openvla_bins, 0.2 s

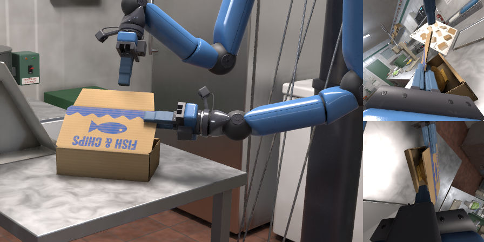R -153 -107 1615, -10 96 -26, -9 -27 -96, 0. L -82 -5 1531, -99 -8 12, 5 61 79, 6. Base. Camera 512, 4 -97 -25

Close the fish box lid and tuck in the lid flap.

135 149 103 128 128 128 1 128 131 132 114 128 130 0 128 128 128
